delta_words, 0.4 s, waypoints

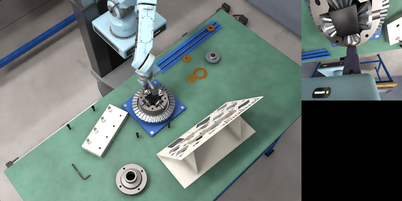R -74 1327 824, 0 100 -1, -75 0 -66, 0. Base. Camera 1453, -3 87 49, 100 4 0

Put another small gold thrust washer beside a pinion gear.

R right 2 up 27 away 3 ccw 4 open 26
